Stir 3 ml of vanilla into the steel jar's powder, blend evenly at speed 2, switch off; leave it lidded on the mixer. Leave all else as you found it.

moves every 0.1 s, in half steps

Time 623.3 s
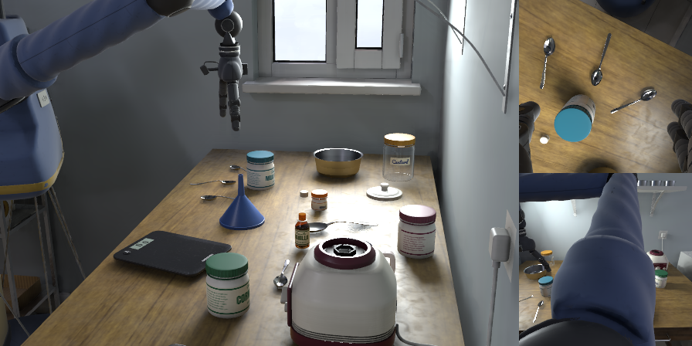C518 R479608715501600500483500598152t500408677i515590678m485590678e451512611

R498498502
B502500496
B508500484
B515500469
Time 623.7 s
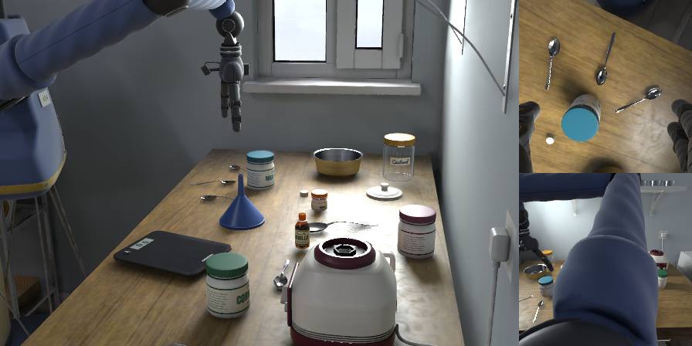C518 R481607710501600500486500599152t500408677i515590678m485590678e450512608

B521499456
B527499445
B531499436
B534498429
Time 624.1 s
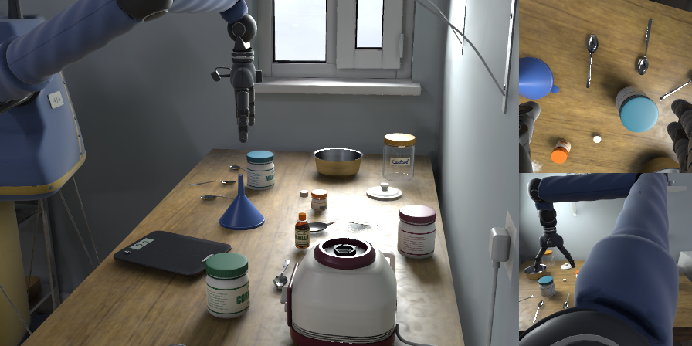C518 R490608680501600500504500600152t500408677i515590678m485590678e442512587

B534498429
B533498431
B530499437
B526499446
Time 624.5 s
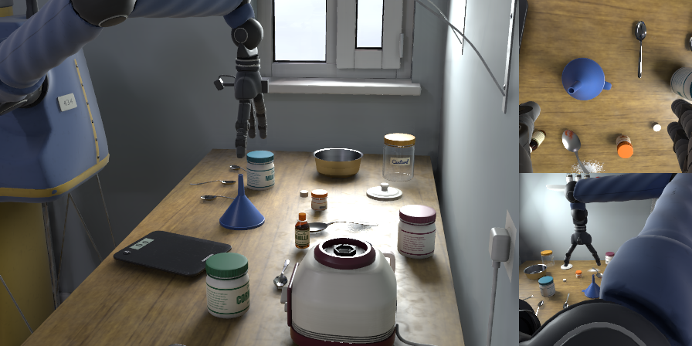C518 R493608645501600500523500597152t500408677i515590678m485590678e427512563

B521499457
B514500472
B506500487
hold
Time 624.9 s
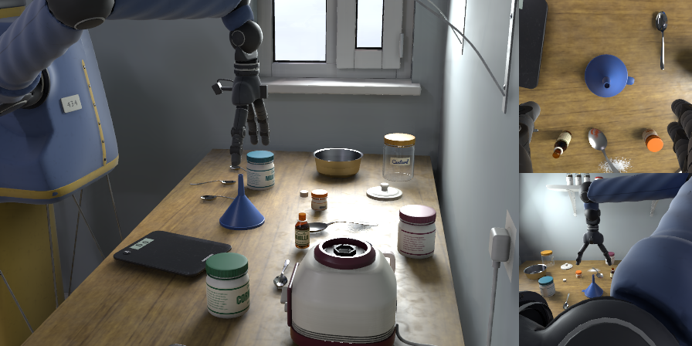C518 R492608633501600500530500595152t500408677i515590678m485590678e419512553

hold
hold
hold
hold
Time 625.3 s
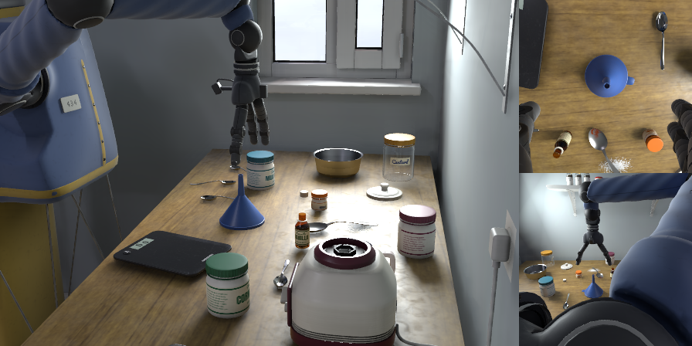C518 R492608633501600500530500595152t500408677i515590678m485590678e420512553

hold
hold
R511502483499500496500t500507500i500493500m500493500e486490496
R526510462497500491500t500512500i500488500m500488500e475474494
R539514443496500485500t500511500i500489500m500489500e462458496
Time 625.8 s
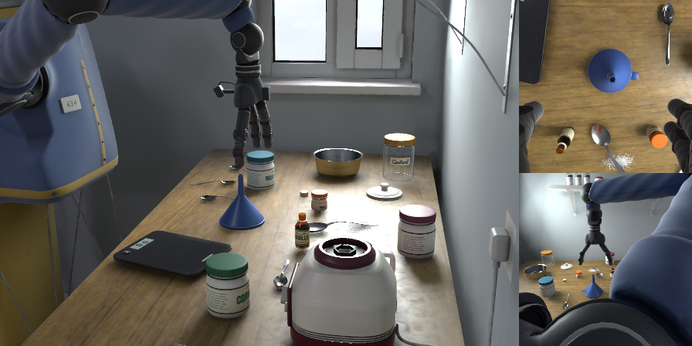C518 R495609629503600499530500595146t500415677i515583679m485583679e417509553

R547516433495500481500t500509499i500490499m500490499e458452497
R551518423493500479500t500507500i500489500m500489500e462478486
R553518419493500479500t500506500i500489500m500489500e472512471
R553520421493500479500t500506500i500488500m500488500e475528464
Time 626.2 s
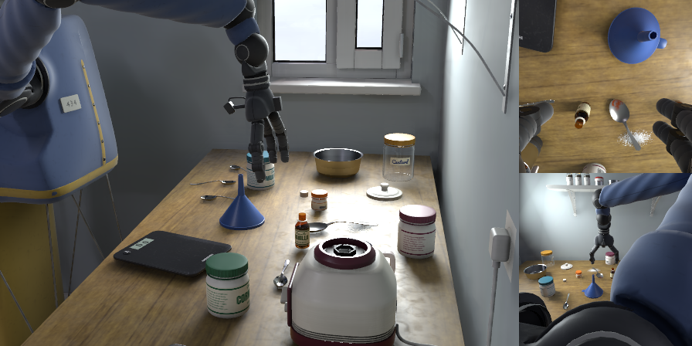C518 R507614612516599495530500595122t500425677i515570678m485570678e410504551

R548518429493500481500t500507500i500489500m500489500e479530466
R537512445495500483500t500507500i500489500m500489500
R526508462496500487500t500508500i500488500m500488500e488534472
R513502480t500508500i500488500m500488500e493528479
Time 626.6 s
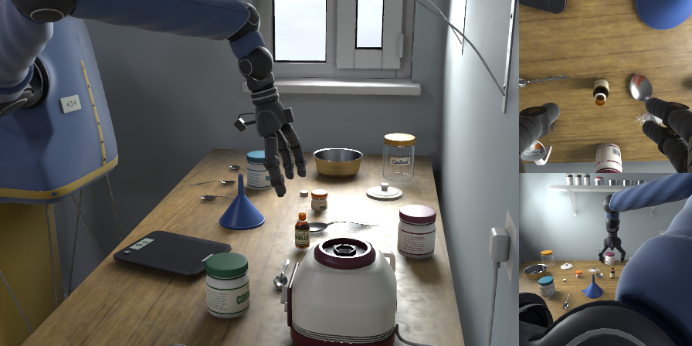C518 R516617599527596492530500595100t500434677i515556678m485556678e407509545

R503500494t500509500i500488500m500488500
R500496502498500498500t500509500i500488500m500488500
Rt500510500i500488500m500488500
Rt500509500i500489500m500489500
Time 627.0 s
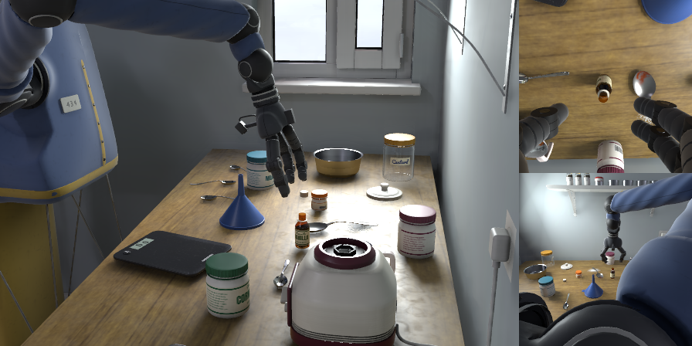C518 R516617598528596491530500595075t500445677i515542678m485542678e406510544

Rt500510500i500495500m500495500
Rt500511500i500496500m500496500
Rt500512500
Rt500502499i500497499m500497499
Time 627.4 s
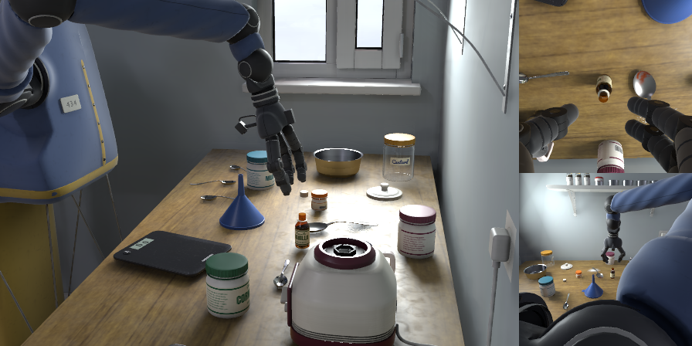C518 R516617598528595491530500595055t500457677i515535678m485535678e406510544

Rt500510498i500490498m500490498
Rt500505500i500499500m500499500
R504508501501500506500t500506500i500498500m500498500
R511524498504500513500i500504501m500504501
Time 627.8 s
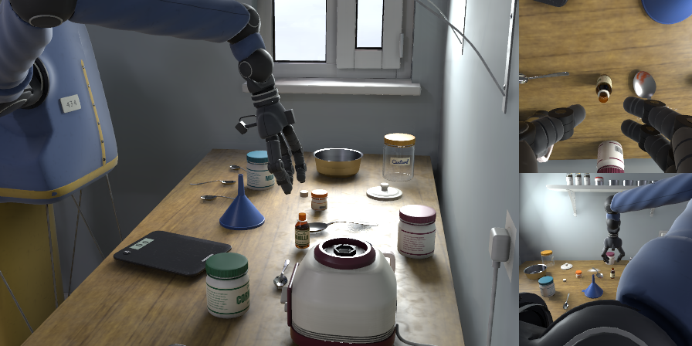C518 R517618598527596491530500595044t500465676i515531678m485531678e407511545

R519540493507500521500
R524550490509500530500
R526554492509500530500
R521556493506500523500e565532537
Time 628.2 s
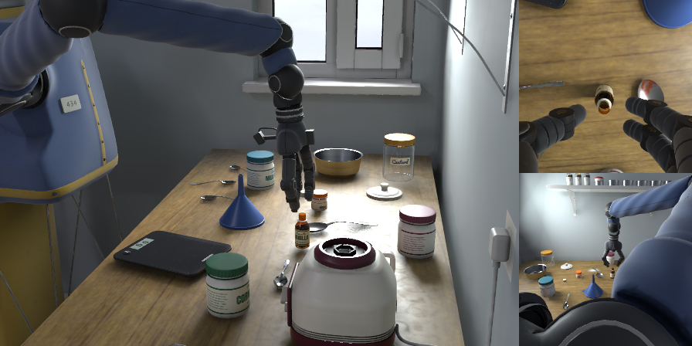C518 R521629596507600498530500595046t500465676i515533678m485533678e420517551

R513556496504500515500e547532524
R504558501e529538507
R498554502500500500500e518536499
R498546500500500500500
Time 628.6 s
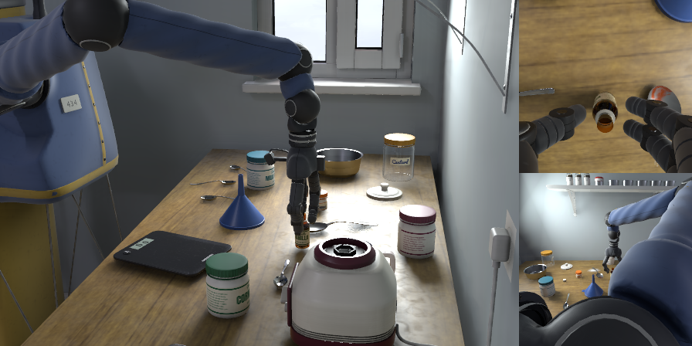C518 R523642595500600500530500595046t500465676i515533678m485533678e426523554

R500526502
R499508504
hold
R498496502t500501500i500498500m500498500
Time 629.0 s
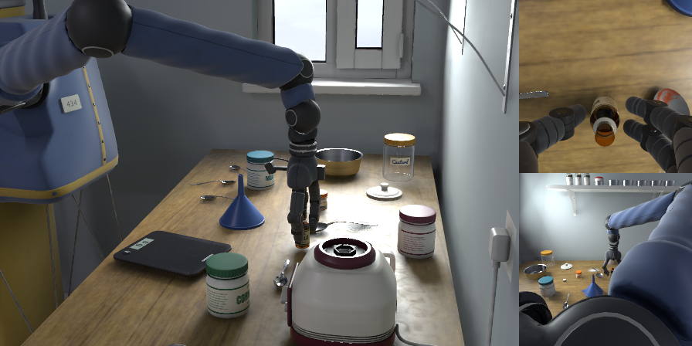C518 R523646595500600500530500596046t500465676i515533678m485533678e427525553

Rt500504500i500495500m500495500
hold
Rt500504500i500495500m500495500
Rt500504500i500495500m500495500
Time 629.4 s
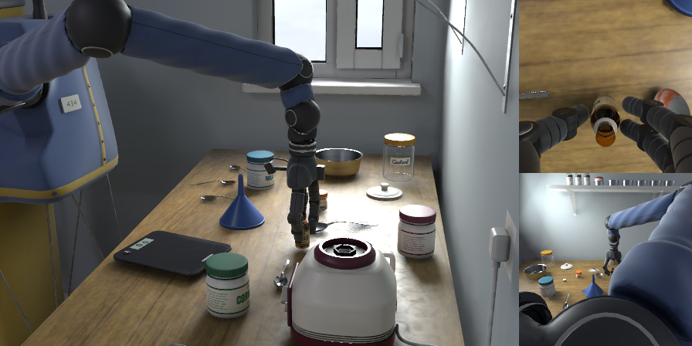C518 R523646595500600500530500596037t500469676i515529678m485529678e427525553

Rt500504500i500495500m500495500
Rt500504500i500495500m500495500
Rt500504500i500495500m500495500
Rt500504500i500495500m500495500
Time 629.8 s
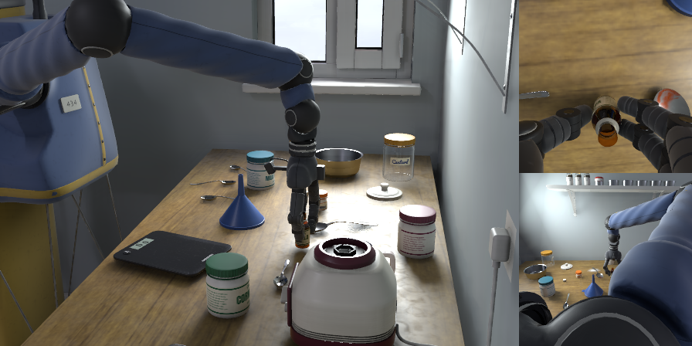C518 R523646595500600500530500596027t500474676i515523678m485523678e427525553

Rt500499500i500495500m500495500
Rt500501500i500499500m500499500
Rt500507498i500496498m500496498
Rt500514495i500493497m500493497
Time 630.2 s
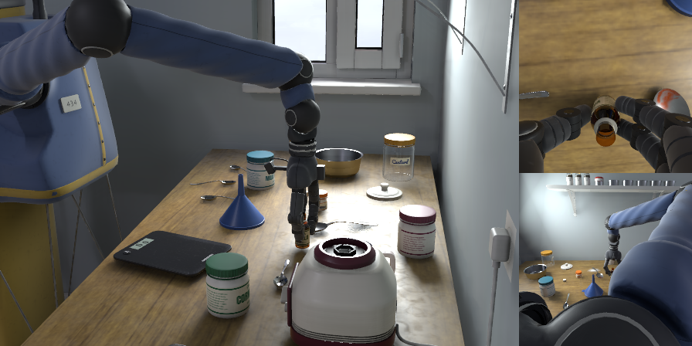C518 R523646595500600500530500596025t500473677i515521678m485521678e427525553

Rt500516494i500490496m500490496
Rt500514495
Ri500489496m500489496
hold
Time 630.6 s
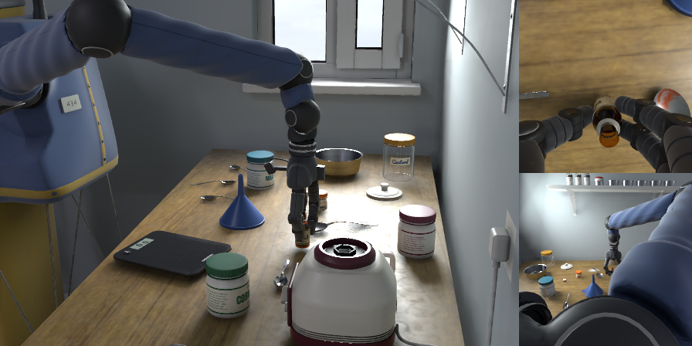C518 R523646595500600500530500596022t500476676i515520678m485520678e427525553

hold
hold
hold
hold
hold
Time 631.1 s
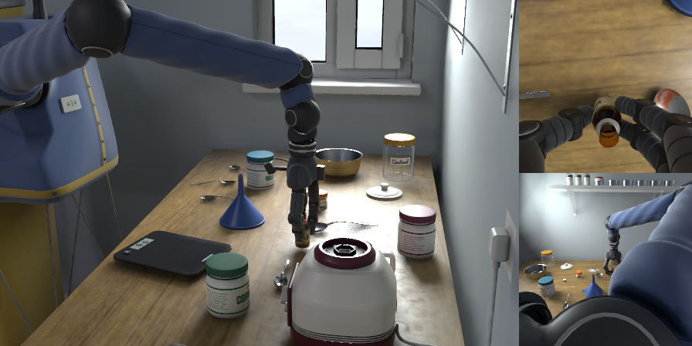C518 R523646595500600500530500596022t500476676i515520678m485520678e427525553

R497494504
hold
R500494502
R500496502
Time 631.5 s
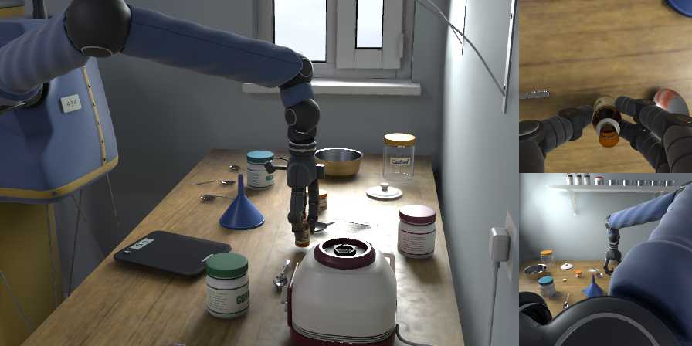C518 R523646595500600500530500596022t500476676i515520678m485520678e427525553

hold
hold
R498484502
R498470502
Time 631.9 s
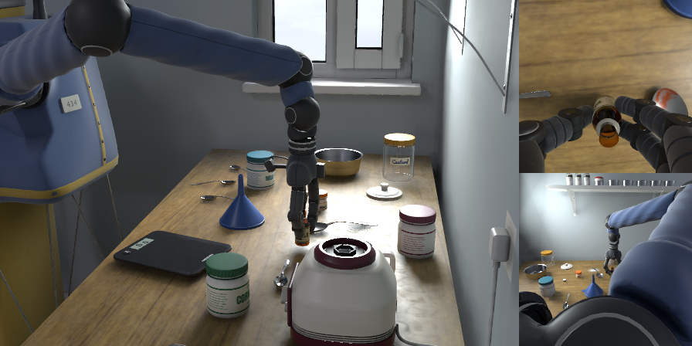C518 R523644595500600500530500596022t500476676i515520678m485520678e427525553

R499454504
R499446504
R500444502
R498450502e495476507
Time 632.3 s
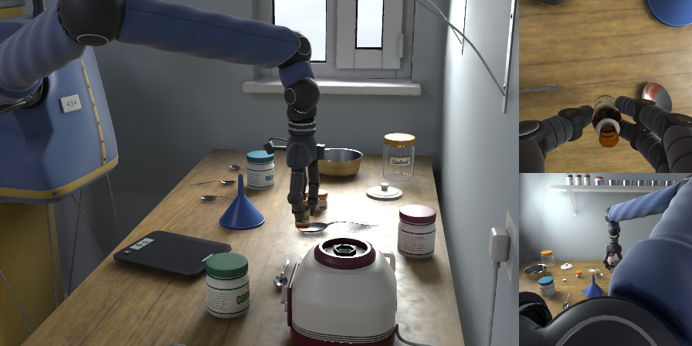C518 R523633595501600500530500596022t500476676i515520678m485520678e425520554

R498466502e499482508
hold
hold
hold
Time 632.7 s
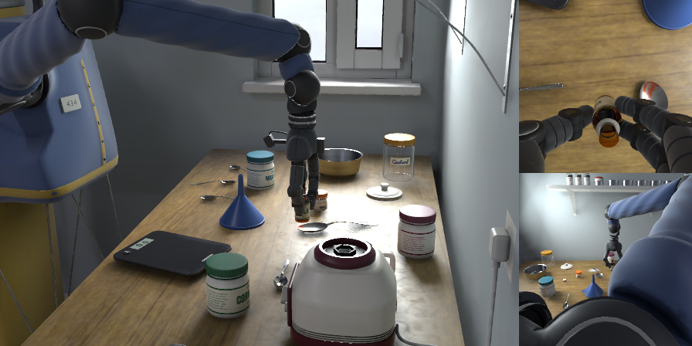C518 R523631595500600500530500596022t500476676i515520678m485520678e424517555

hold
R473494502500502500500
R447492500
R422490494500504500500
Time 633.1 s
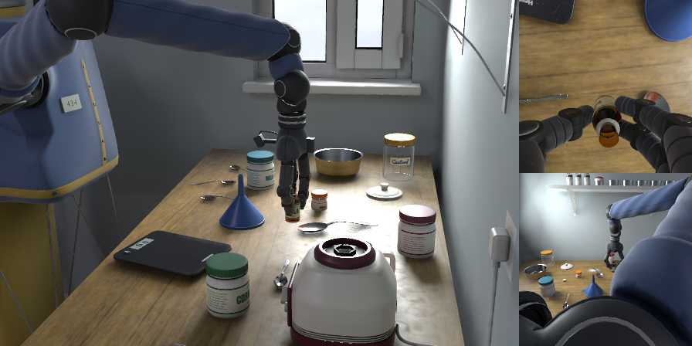C518 R515630595500600500531500595022t500476676i515520678m485520678e420517551

R408490494500506500500e435498451
R400490494500506500500e429498450
R395490496500506502500e427502452
R393490495500506502500e424500456
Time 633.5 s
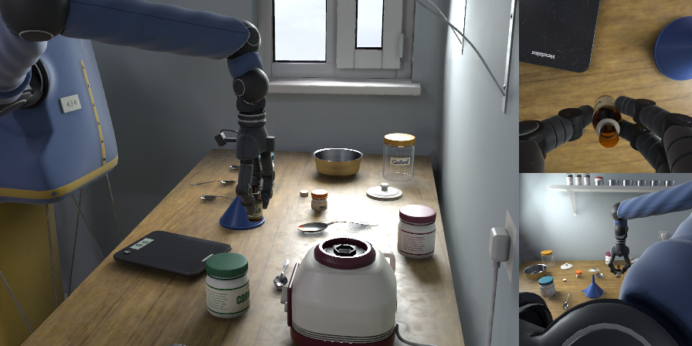C518 R493629593501600499535500594022t500476676i515520678m485520678e404516540

R393490495500506502500e422478467
R393488495502506502500e420476471
R395488496502506502500e418496465
R394490493e417512461
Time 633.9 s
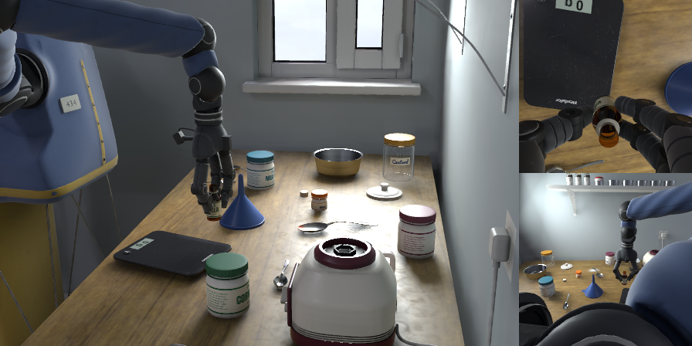C518 R470627591501600500539500592022t500476676i515520678m485520678e385512532

R394490491500506502500e417518463
R392490493500506502500e414520466
R395496496499506504500e418524467
R417518497e442530473
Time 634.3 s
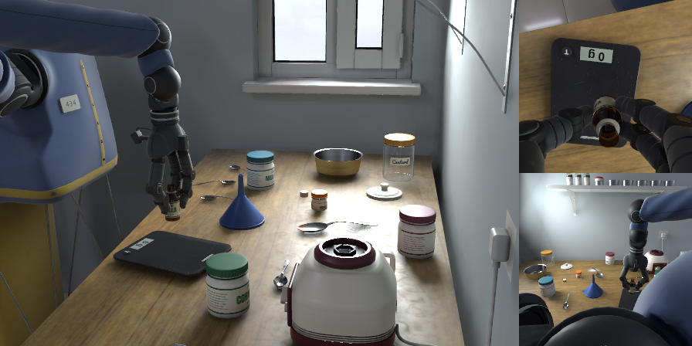C518 R448627589501600499543500590022t500476676i515520678m485520678e366516525

R444542497501504504500e465538476
R472552500e488536484
R490548500500500502500e504528490
R498540502e509524493
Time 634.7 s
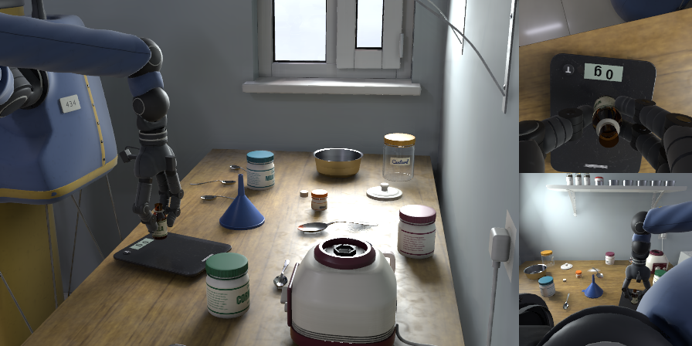C518 R442638589500600500544500590022t500476676i515520678m485520678e363523522

R499532504e505520493
R497518504
R498504502t500510497i500492498m500492498
Rt500503499i500497499m500497499
